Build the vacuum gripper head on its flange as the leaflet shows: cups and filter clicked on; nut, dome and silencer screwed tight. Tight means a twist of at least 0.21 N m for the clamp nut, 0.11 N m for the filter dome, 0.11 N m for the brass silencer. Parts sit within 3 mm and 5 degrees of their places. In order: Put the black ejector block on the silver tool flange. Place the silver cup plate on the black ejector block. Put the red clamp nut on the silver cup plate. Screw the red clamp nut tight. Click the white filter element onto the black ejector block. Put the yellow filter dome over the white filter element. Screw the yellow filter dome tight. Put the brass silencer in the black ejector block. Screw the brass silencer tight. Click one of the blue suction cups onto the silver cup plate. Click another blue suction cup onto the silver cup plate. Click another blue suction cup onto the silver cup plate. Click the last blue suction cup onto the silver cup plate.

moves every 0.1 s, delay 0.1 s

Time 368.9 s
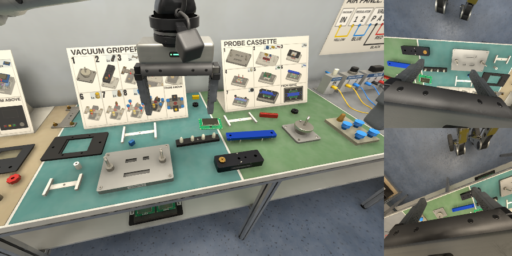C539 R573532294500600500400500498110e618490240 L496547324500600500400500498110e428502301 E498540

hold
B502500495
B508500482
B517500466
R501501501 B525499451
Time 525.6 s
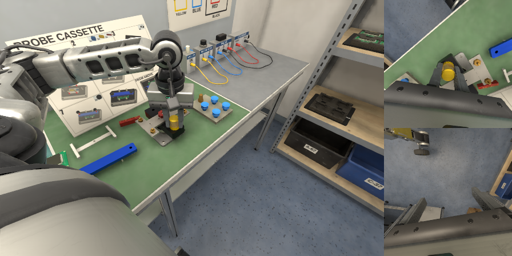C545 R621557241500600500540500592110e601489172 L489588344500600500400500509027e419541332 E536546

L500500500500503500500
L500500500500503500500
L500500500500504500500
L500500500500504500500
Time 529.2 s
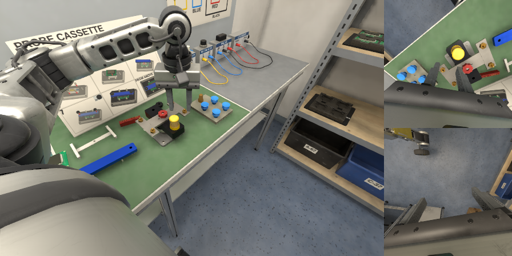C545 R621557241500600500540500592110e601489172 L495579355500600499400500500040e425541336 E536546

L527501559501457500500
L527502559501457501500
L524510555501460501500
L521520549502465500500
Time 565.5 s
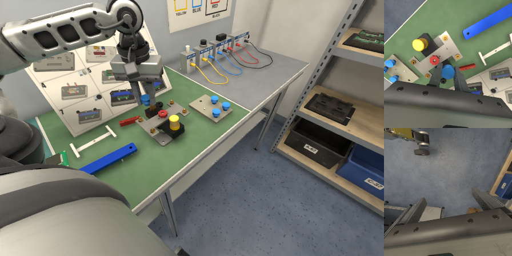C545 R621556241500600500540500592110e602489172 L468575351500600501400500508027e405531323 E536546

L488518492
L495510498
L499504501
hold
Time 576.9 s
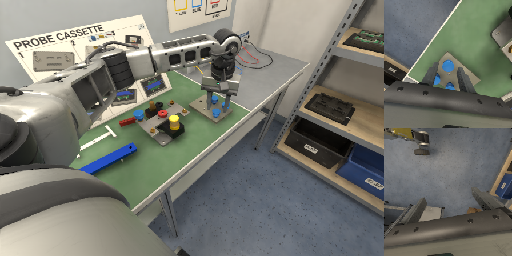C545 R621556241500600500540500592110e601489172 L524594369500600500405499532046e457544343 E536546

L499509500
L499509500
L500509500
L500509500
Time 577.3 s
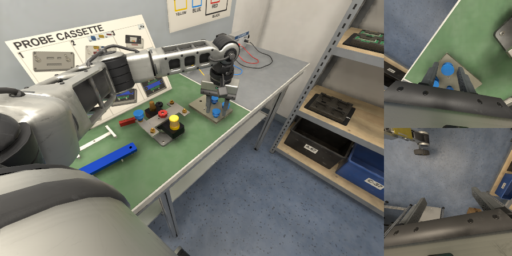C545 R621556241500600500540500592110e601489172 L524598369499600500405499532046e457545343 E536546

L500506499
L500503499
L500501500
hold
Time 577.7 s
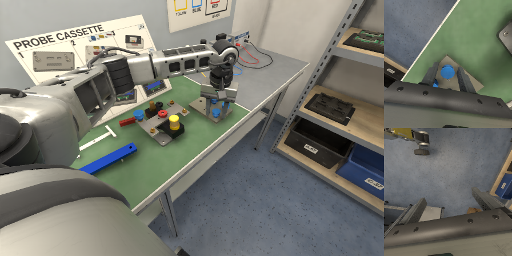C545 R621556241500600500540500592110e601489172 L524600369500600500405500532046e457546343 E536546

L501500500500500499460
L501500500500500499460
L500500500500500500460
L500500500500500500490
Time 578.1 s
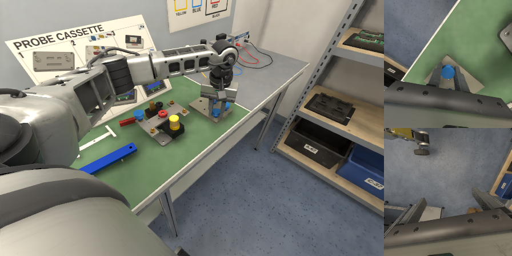C545 R621556241500600500540500592110e601489172 L524601369500600500405500532027e457547343 E536546

L500500500500500500490
L500500500500500500490
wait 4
L500496500
L500490500
L497477498
L492466494
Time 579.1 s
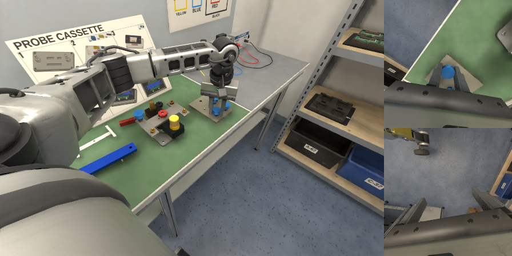C545 R621556241500600500540500592110e601489172 L524598369500600500405500532027e457546343 E536546

L479459486500499500500
L465459478
L453460471499498500500
L446464467499497501500
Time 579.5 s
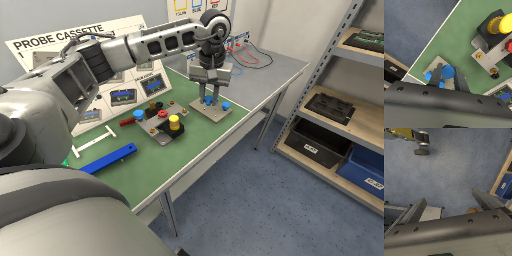C545 R621556241500600500540500592110e601489172 L513580362501600501405500531027e447540343 E536546

L443476465499497501500
L443489466499498501500
L445504466499498501500
L450514468499498500500
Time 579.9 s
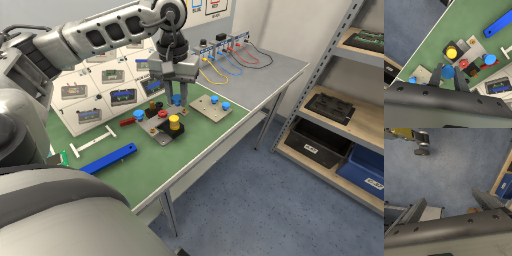C545 R621556241500600500540500592110e601489172 L489572348500600501404500527027e423535336 E536546

L462521474499498500500
L475522482
L488517491
L496509497
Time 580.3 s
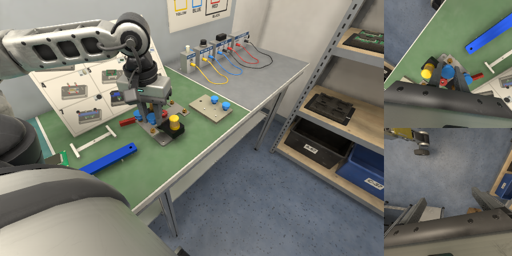C545 R621556241500600500540500592110e601489172 L475580338500600500403500525027e405531323 E536546

L499504500
hold
hold
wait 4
L500501499
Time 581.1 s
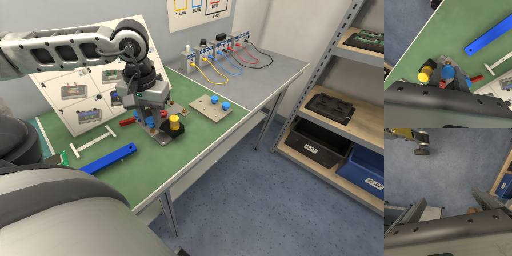C545 R621556241500600500540500592110e601489172 L474582338500600500403500525027e404530321 E536546

L499503497
L499505497
L500506498
L500506499
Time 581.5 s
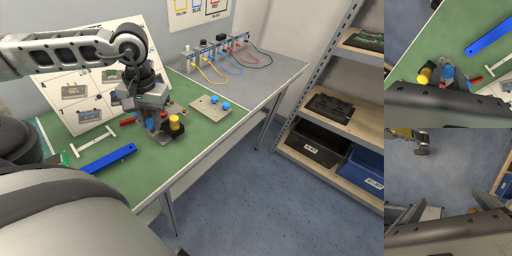C545 R621556241500600500540500592110e601489172 L474583337500600500403500525027e403530321 E536546

L500504500
L500502501
L500503500
L500503500
L500503500
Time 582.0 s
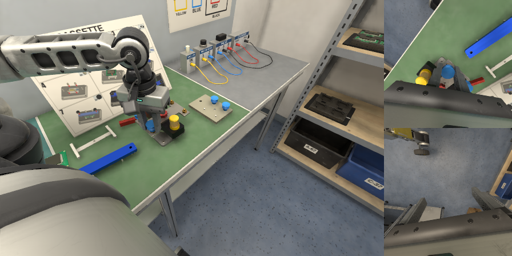C545 R621556241500600500540500592110e601489172 L474585337500600500403500525027e404531321 E536546

hold
L500504500
hold
hold
L500500500500500500519
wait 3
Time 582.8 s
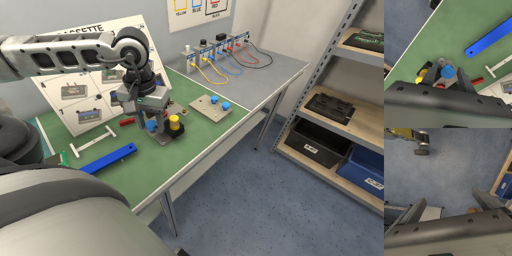C545 R621556241500600500540500592110e601489172 L474585337500600501403500525046e404531321 E536546

hold
L500495500
L500488500
L503476504
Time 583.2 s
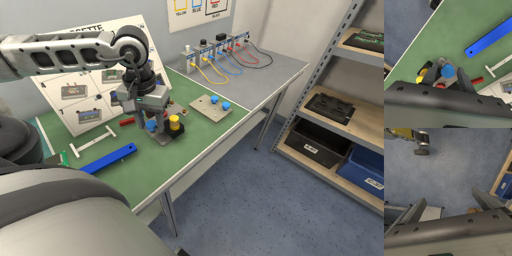C545 R621556241500600500540500592110e601489172 L474583337500600501403500525046e403530321 E536546

L508466511499499500500
L517459525499498500500
L525459539
L532467549500498500500
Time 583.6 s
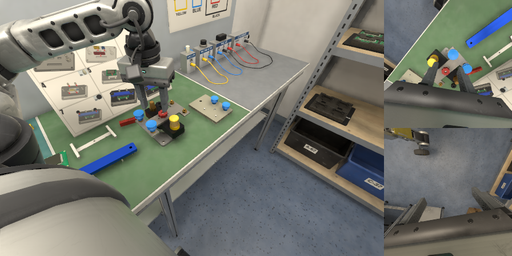C545 R621556241500600500540500592110e601489172 L479568345500600500403500523046e409531326 E536546

L536478553500497500500e551494532
Re500500500 L539490555500497500500e548483525
Re500499500 L540498556501497500500e549481520
L540510555501497500500e552491517
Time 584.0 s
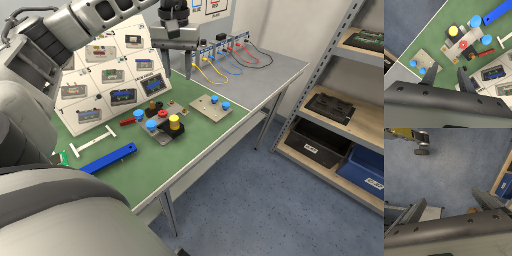C545 R621556241500600500540500592110e601489172 L495560367500600499402501520046e430530339 E536546

L542521552502497500500e556499513
L543532545502497500500
L543537539502497500500
L538541523
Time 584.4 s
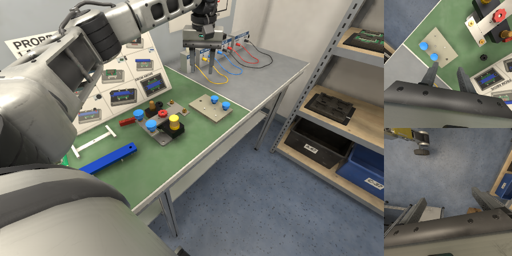C545 R621556241500600500540500592110e601489172 L513569387500600499401501515046e453528345 E536546

L531543503501499500500
L519541494501499500500
L508537496
L502527499
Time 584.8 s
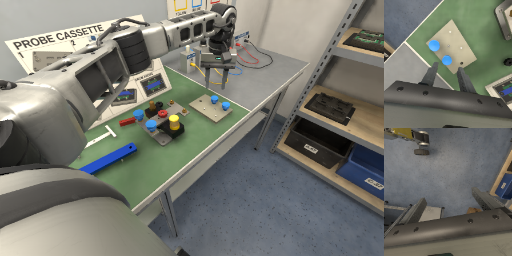C545 R621556241500600500540500592110e601489172 L524586389500600499401500513046e468534344 E536546

L501516500
L501507500
hold
hold
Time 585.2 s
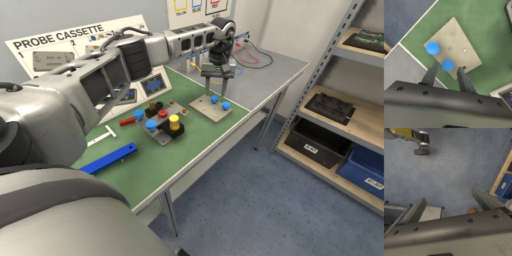C545 R621556241500600500540500592110e601489172 L525592389500600500401500513046e468537344 E536546

hold
L501502500
L501505501
L501508501
L501508500
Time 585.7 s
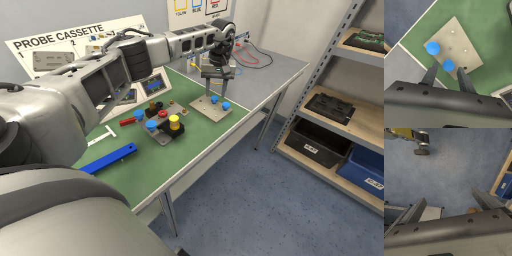C545 R621556241500600500540500592110e601489172 L525593389501600500401501513046e469538343 E536546

L500508500
L499508500
L499508500
L499508500
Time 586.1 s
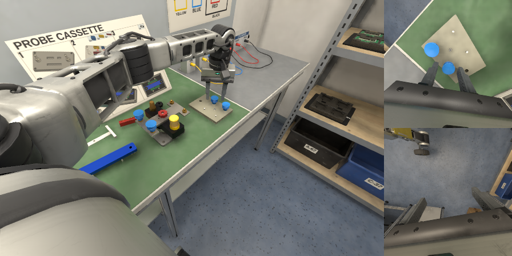C545 R621556241500600500540500592110e601489172 L525597389500600500401500513046e469539343 E536546

L500508500
L500508500
L501506500
L500504500
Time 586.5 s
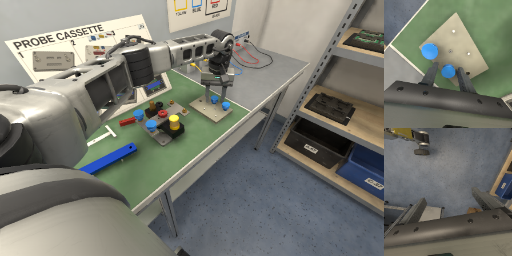C545 R621556241500600500540500592110e601489172 L525600389500600500401500513046e469541343 E536546

hold
L500500500
hold
L501500500500500500460
L500500500500500500460
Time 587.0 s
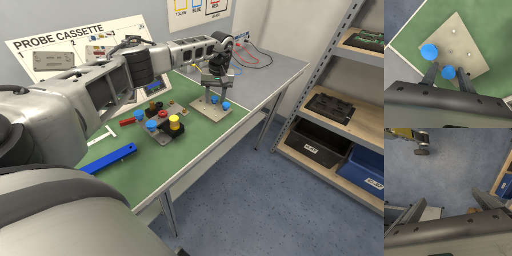C545 R621556241500600500540500592110e601489172 L525601389500600500401500513046e469541343 E536546

L500500500500500500467
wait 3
L500496500
L500490500
L497477499500499500500
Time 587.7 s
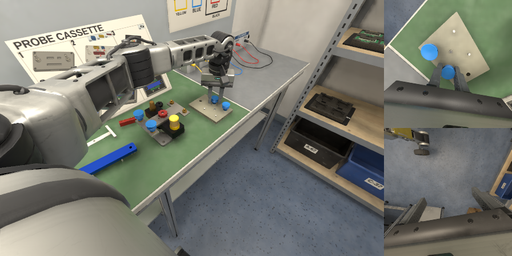C545 R621556241500600500540500592110e601489172 L525600389500600500401500513027e470541343 E536546

L491467497500497500500
L479460491500493500500
L465458484500488501500
L451458476500484500500
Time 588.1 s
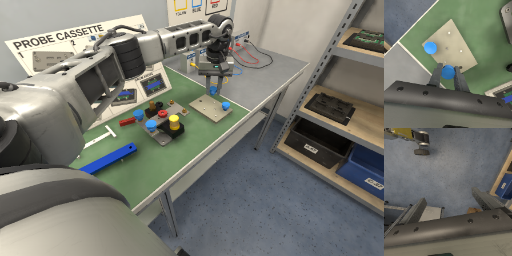C545 R621556241500600500540500592110e601489172 L521588387500600500400500508027e462536344 E536546

L443464471499481500500
L441482470499481500500
L446501473499483501500
L460516480498487501500
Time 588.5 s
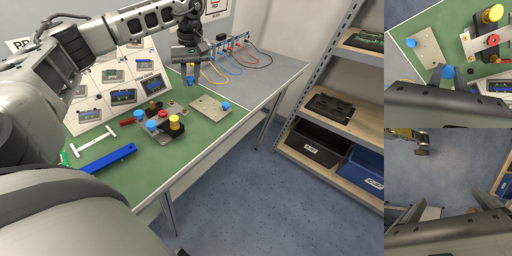C545 R621556241500600500540500592110e601489172 L498574376501600501402501483027e436532341 E536546

L475522488498491500500
L487518494
L495510498
L499504500
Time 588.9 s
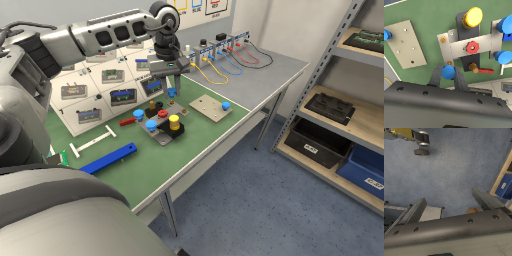C545 R621556241500600500540500592110e601489172 L486581370500600500405500469027e423534336 E536546

hold
hold
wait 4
L500501500
L500504500
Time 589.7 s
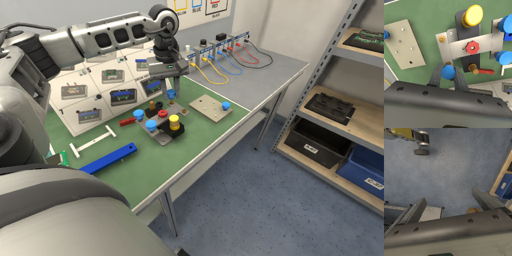C545 R621556241500600500540500592110e601489172 L485582370500600500405500469027e423534336 E536546

L500506499
L500507499
L500506500
L500506500
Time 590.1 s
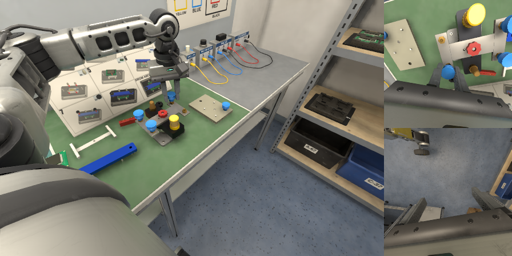C545 R621556241500600500540500592110e601489172 L486584370500600500405500469027e422534336 E536546

L500504500
L500503500
L500504500
hold
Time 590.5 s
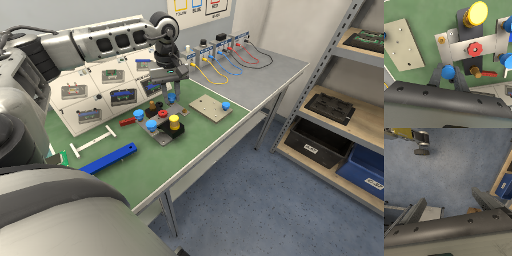C545 R621556241500600500540500592110e601489172 L486585370501600500405501469027e422535336 E536546

L499504500500500501500
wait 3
L500501500500500500519
L500501500500500501500
hold
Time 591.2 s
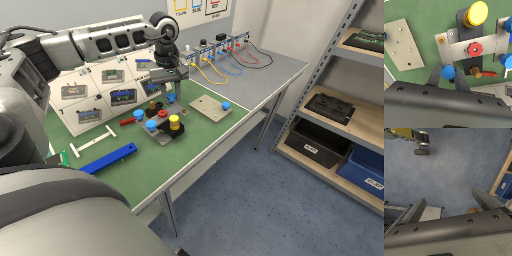C545 R621556241500600500540500592110e601489172 L486585370501600500405501469045e422535335 E536546

hold
hold
L500495500
L500489500
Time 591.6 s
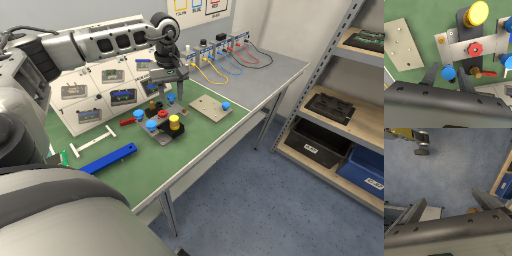C545 R621556241500600500540500592110e601489172 L486585370500600500405500469046e423535336 E536546

L500477500
L502465499500501500500
L511459501500504500500
L523462504500509500500
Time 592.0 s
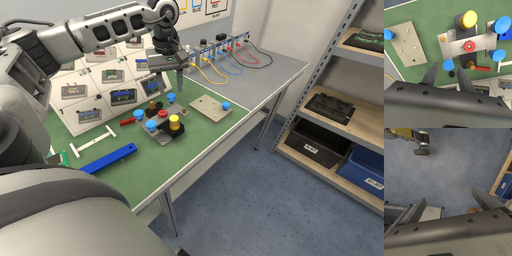C545 R621556241500600500540500592110e601489172 L486574370500600500405500470046e423533336 E536546

L541479508500516500500
L557499511500522500500
L564522511500526500500
L565537511500527500500
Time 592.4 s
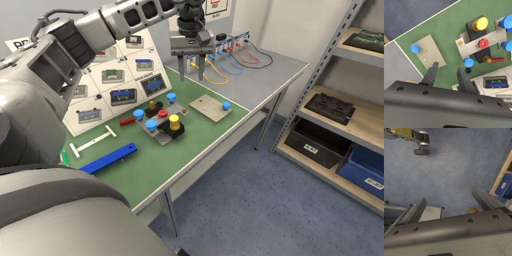C545 R621556241500600500540500592110e601489172 L506567374500600500400500496046e440531342 E536546

L560544511500526500500
L553544510501523500500
L539540507501516500500
L524532504501510499500
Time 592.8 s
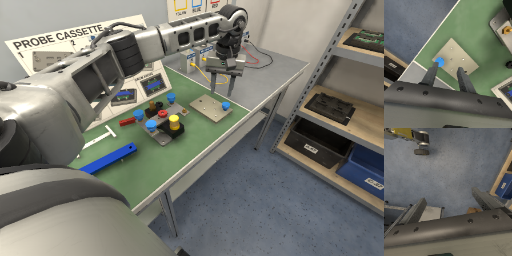C545 R621556241500600500540500592110e601489172 L530585377499600499405500531046e464536344 E536546

L511521503
L503511502
L501505501
L500502501500500500500
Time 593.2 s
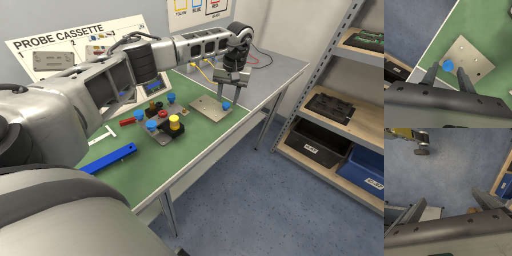C545 R621556241500600500540500592110e601489172 L534592378500600500407500537046e471539343 E536546

hold
hold
L500501500
L500503501
L500506501
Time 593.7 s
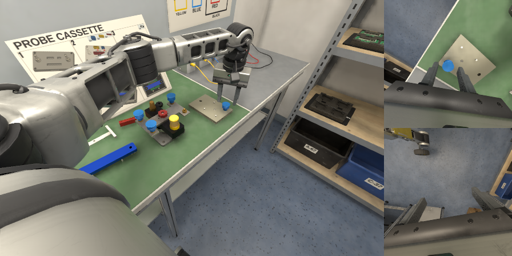C545 R621556241500600500540500592110e601489172 L534593378500600500407500537046e472539343 E536546

L500509501
L500510500
L500510500
L501509500
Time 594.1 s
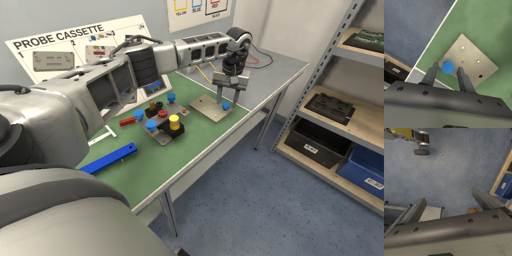C545 R621556241500600500540500592110e601489172 L534596378500600500407500537046e472541343 E536546

L501509501
L500506500
L500504500
hold
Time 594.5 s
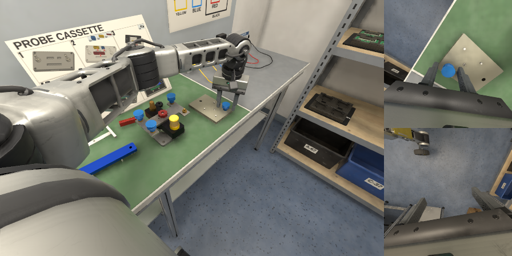C545 R621556241500600500540500592110e601489172 L535600379500600500407500537046e472542342 E536546

hold
hold
L500500500500500500460
L500500500500500500460
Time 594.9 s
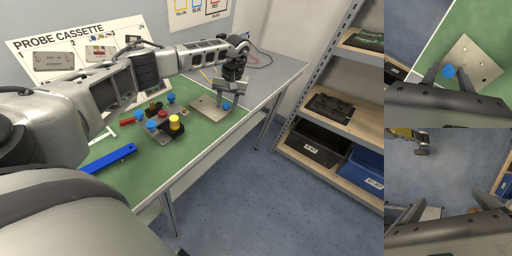C545 R621556241500600500540500592110e601489172 L535600379500600500407500537046e472543342 E536546

L500500500500500500461
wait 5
L500496500
L500489500
L497477498
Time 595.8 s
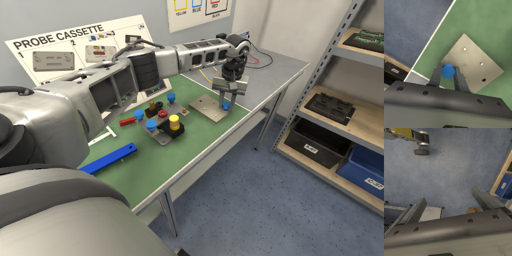C545 R621556241500600500540500592110e601489172 L535600379500600500407500537027e472542342 E536546

L492466494500499500500
L478460488500497500500
L464459481500495500500
L452460474499493500500
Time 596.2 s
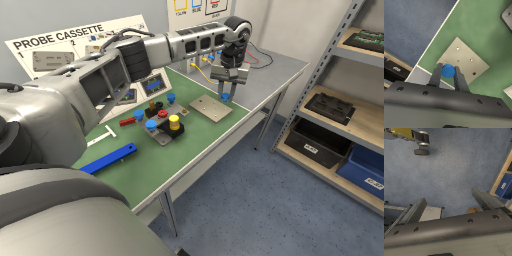C545 R621556241500600500540500592110e601489172 L530587376500600500406500535027e465537344 E536546

L446464470499493501500
L444481470499493501500
L447500472499493501500
L461515480499495501500
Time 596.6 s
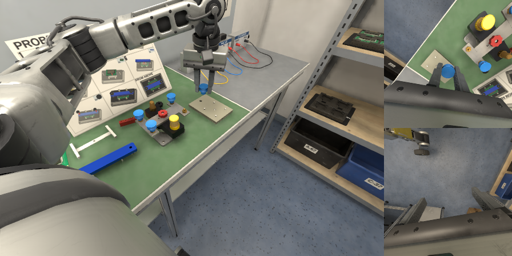C545 R621556241500600500540500592110e601489172 L508573365500600501403500526027e441533343 E536546

L476521487499497500500
L489518494499498500500
L496510499
L499504500
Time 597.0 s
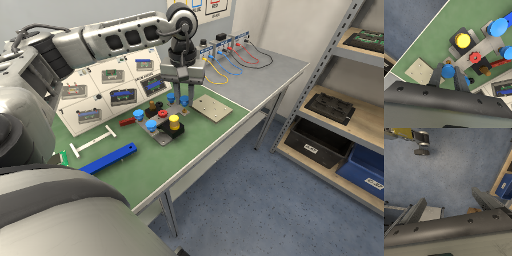C545 R621556241500600500540500592110e601489172 L497580359500600500402500520027e428535338 E536546

L500502500
hold
hold
hold
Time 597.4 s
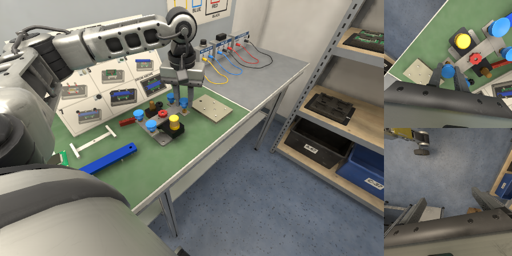C545 R621556241500600500540500592110e601489172 L496581359500600500402500520027e428535338 E536546

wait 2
L500501500
L500504500
L500506500
L500507500
L500506500
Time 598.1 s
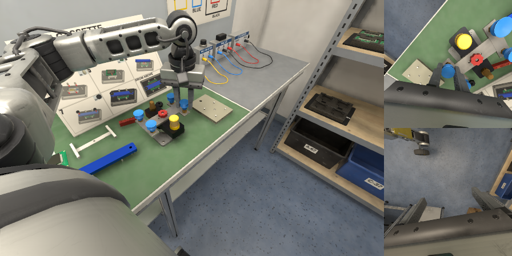C545 R621556241500600500540500592110e601489172 L496583359500600500402500520027e428536338 E536546

L500506500
hold
hold
L500501500
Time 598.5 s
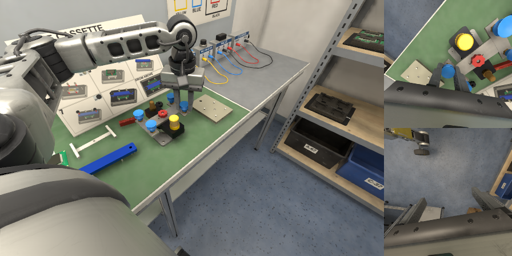C545 R621556241500600500540500592110e601489172 L496584359500600500402500520027e428536338 E536546

L501503500
L501504500
L501505500
hold
